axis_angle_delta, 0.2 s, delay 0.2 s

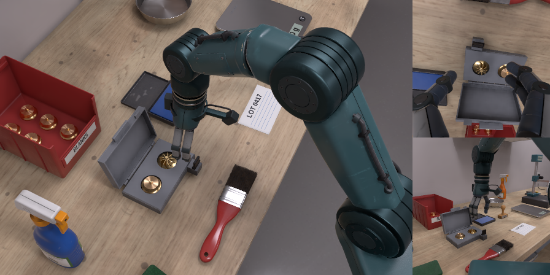R 500 185 120, -2 2 -100, -84 54 3, 64, tips 0 -40 122, 10 39 123, -10 39 123. Camera 9 331 891, 52 -19 -83, -31 -95 3

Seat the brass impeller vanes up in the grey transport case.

position: -2.4 -3.7 1.2; rotation: -0.44 0.89 -0.08 0.4; gripper: 8.0; thumb: 0.0 -0.7 0.0; index: 0.0 0.7 0.0; middle: 0.0 0.7 0.0
